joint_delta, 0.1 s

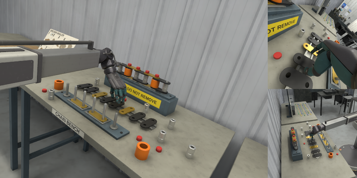R joints -18 89 299 -37 -93 104, 830 137 905, 8 1 -100, 9 -100 0, 29, tips 15 10 123, 21 81 123, 6 28 74, -12 82 119, -28 85 105. Torso joints 617. Base. Camera 170 -496 1311, 73 59 -35, 68 -71 21

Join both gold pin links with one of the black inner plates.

R502484500500514508501t500500500i500500500m500500500r500501501l500501500 B500500500
